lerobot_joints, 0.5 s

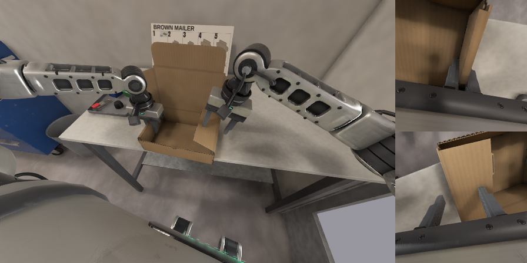R joints 74 9 -71 93 -101 93 -107, 403 69 957, -3 25 -97, -11 96 25, 64. L joints 91 71 -106 116 84 -76 52, 377 310 877, 1 0 -100, -10 99 0, 9. Torso joints 405. Base. Head 20 50. Camera 113 26 1274, 61 22 -77, 34 -94 0
{"right_j1.pos": 73.8, "right_j2.pos": 9.2, "right_j3.pos": -71.0, "right_j4.pos": 93.2, "right_j5.pos": -101.4, "right_j6.pos": 92.9, "right_j7.pos": -106.6, "right_grip.pos": 58, "left_j1.pos": 91.3, "left_j2.pos": 70.5, "left_j3.pos": -106.2, "left_j4.pos": 115.7, "left_j5.pos": 83.6, "left_j6.pos": -76.1, "left_j7.pos": 51.9, "left_grip.pos": 8, "t1.pos": 405.1, "forward.pos": 0.0, "left.pos": 0.0, "turn_left.pos": 0.0, "pan.pos": 19.9, "tilt.pos": 49.9}

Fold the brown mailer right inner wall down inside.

{"right_j1.pos": 73.1, "right_j2.pos": 6.6, "right_j3.pos": -74.8, "right_j4.pos": 90.5, "right_j5.pos": -104.1, "right_j6.pos": 92.8, "right_j7.pos": -105.9, "right_grip.pos": 63, "left_j1.pos": 91.4, "left_j2.pos": 70.4, "left_j3.pos": -106.1, "left_j4.pos": 115.6, "left_j5.pos": 83.8, "left_j6.pos": -76.3, "left_j7.pos": 51.5, "left_grip.pos": 4, "t1.pos": 405.1, "forward.pos": 0.0, "left.pos": 0.0, "turn_left.pos": 0.0, "pan.pos": 19.9, "tilt.pos": 49.9}
